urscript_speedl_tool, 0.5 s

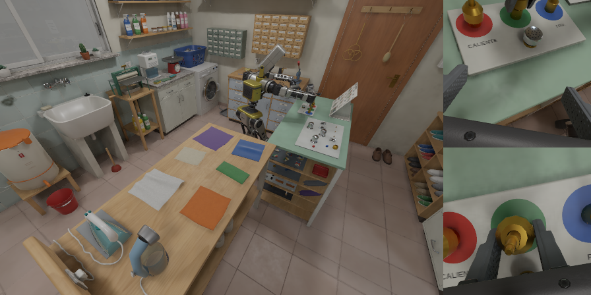R 974 896 1838, 28 95 -15, -49 0 -87, 37. L 872 845 2015, 34 63 -70, -90 0 -43, 110. Base. Camera 1797, 0 63 78, 100 -1 0

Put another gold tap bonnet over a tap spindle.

speedl(in_tool([-0.001, 0.000, 0.002, 0.00, 0.00, 0.00]), a=5) # right
rq_move(135) # right
speedl(in_tool([0.000, 0.000, 0.000, 0.00, 0.00, 0.00]), a=5) # left
rq_move(0) # left
set_base([0.000, 0.000, 0.000])
